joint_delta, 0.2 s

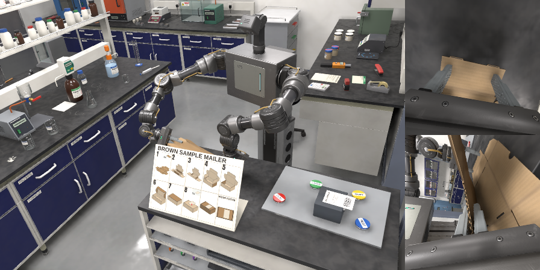R joints 77 32 -110 61 -32 76 92, 536 -157 969, -41 88 -25, 53 1 -85, 8. L joints 91 24 -112 105 -69 -5 80, 483 177 905, 0 0 -100, 100 1 0, 80. Torso joints 798. Base. Camera 1415 1117 1995, -53 -65 -54, -73 68 -9

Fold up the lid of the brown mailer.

R500498498497500501500501 L496500498497503497495501
